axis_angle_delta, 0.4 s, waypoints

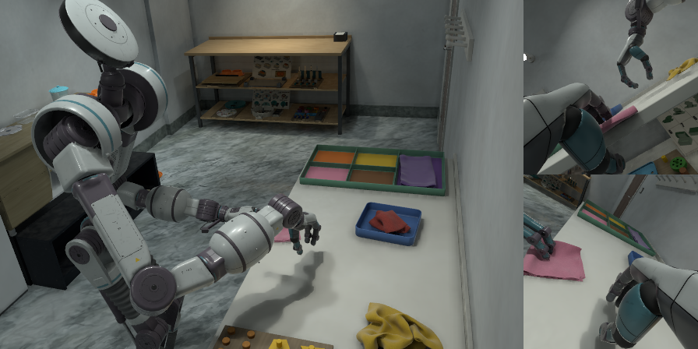R 647 20 68, 4 8 -100, 42 90 8, 41, tips 21 27 153, 30 88 155, 6 88 155. L 471 181 -8, 74 -8 -67, -66 7 -74, 62, tips 21 -17 154, 30 -99 154, 6 -99 155. Base. Camera 842 -1306 1024, -21 87 -45, 98 20 -7

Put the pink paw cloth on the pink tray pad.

right position: 0.0 0.0 0.0; gripper: 4.1; thumb: 0.0 0.1 0.0; middle: 0.0 0.0 0.0
left position: -0.4 0.0 -0.3; gripper: 6.2; thumb: 0.0 -0.1 0.0; index: 0.0 0.0 0.0; middle: 0.0 0.0 -0.1
base: 0.0 0.0 0.0
